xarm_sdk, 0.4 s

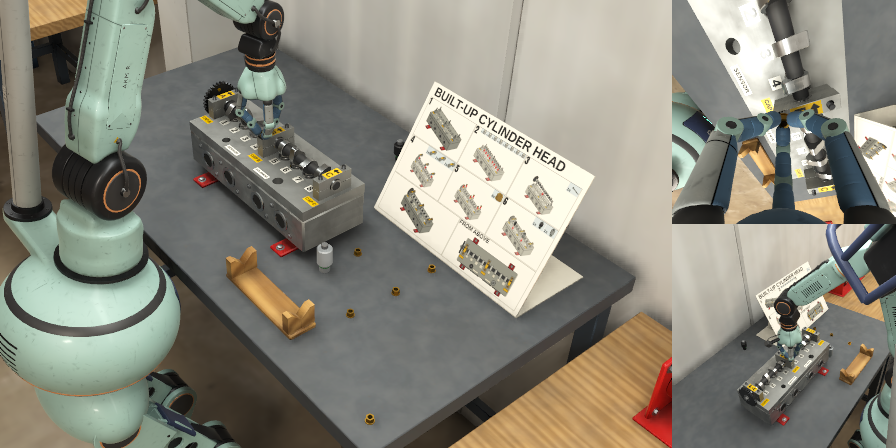R 365 85 1008, 0 0 -100, 66 -75 0, 8, tips 0 -13 145, 10 7 145, -11 5 146. Base. Camera -476 -1208 1988, 49 61 -62, 79 -62 1
arm.set_servo_cartesian([365.0, 85.4, 1008.2, 180.0, -0.3, 41.6])
arm.set_gripper_position(50)
arm.move_thumb(0.0, -12.7, 145.0)
arm.move_index(10.1, 6.7, 145.5)
arm.move_middle(-10.8, 4.9, 146.3)
base.move(0.0, 0.0, 0.0)

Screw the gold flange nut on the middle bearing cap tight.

arm.set_servo_cartesian([365.8, 86.3, 1008.3, 180.2, -0.4, -10.0])
arm.set_gripper_position(0)
arm.move_thumb(0.0, -7.7, 142.5)
arm.move_index(0.8, 1.0, 140.1)
arm.move_middle(0.4, -0.1, 140.1)
